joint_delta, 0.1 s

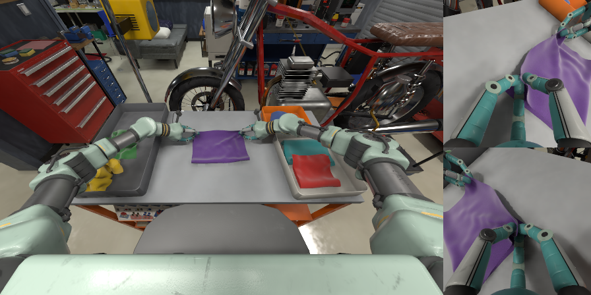R joints 68 35 -93 67 141 -34 83, 647 -111 910, 35 72 -60, 34 -69 -63, 0, tips 0 -9 149, 6 5 147, -3 6 147. L joints 56 39 -72 70 123 -42 93, 641 144 910, 39 -71 -58, -33 -70 63, 3, tips 0 19 149, 5 3 146, -3 3 144. Torso joints 460. Base. Head 0 52. Camera 103 0 1488, 61 0 -79, 0 -100 0

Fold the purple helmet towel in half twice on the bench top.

R500501499502499501501512t500520489i482488487m518485486 L500500500500500500500518t500505498i481505488m516505489 B500500500 E500500
